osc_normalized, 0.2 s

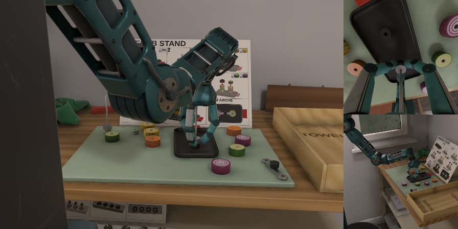R 529 -206 43, 0 -1 -100, -77 -64 1, 20, tips 0 -18 152, 15 9 152, -16 9 152. Camera -232 -166 331, 96 3 -28, 3 -100 0

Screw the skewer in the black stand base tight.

[0.000, -0.001, -0.002, 0.012, -0.007, -0.366, 0.94, 0.000, 0.000, 0.000, 0.000, 0.000, 0.000, 0.000, 0.000, 0.000]
